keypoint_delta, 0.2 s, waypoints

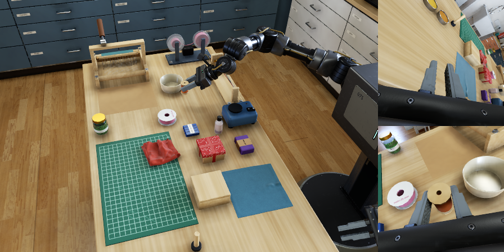R -21 904 1232, -85 52 2, 2 0 100, 34. L 440 886 507, -90 43 3, -25 -59 77, 16. Camera 1816, 0 68 73, 100 0 0

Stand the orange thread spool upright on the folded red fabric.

R486490446508500479495500469 L499500499501501501501501501
